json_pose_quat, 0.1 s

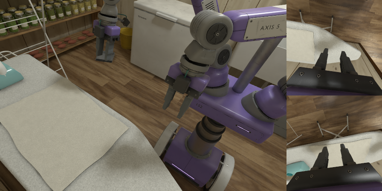R 361 -529 1056, 22 0 -98, 3 100 0, 38. L 453 -164 1083, 22 0 -97, 3 100 0, 38. Camera 780 -94 1435, -62 -33 -71, -57 82 11
{"right": {"position": [0.361, -0.529, 1.056], "rotation": [0.111, 0.015, 0.994, 0.000], "gripper": 0.038}, "left": {"position": [0.453, -0.164, 1.083], "rotation": [0.113, 0.015, 0.994, 0.000], "gripper": 0.038}}

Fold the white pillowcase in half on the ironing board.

{"right": {"position": [0.387, -0.575, 1.038], "rotation": [0.160, 0.023, 0.987, -0.005], "gripper": 0.033}, "left": {"position": [0.463, -0.208, 1.059], "rotation": [0.162, 0.019, 0.987, -0.005], "gripper": 0.033}}
